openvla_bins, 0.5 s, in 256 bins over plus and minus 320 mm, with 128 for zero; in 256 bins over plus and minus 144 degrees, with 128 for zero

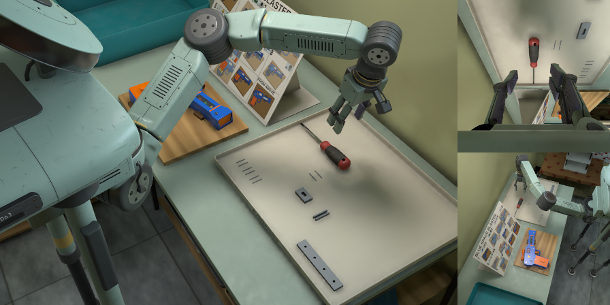R 280 -82 1261, -9 53 84, -87 36 -33, 60. Base. Camera 1004, -3 -71 -71

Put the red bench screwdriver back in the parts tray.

done
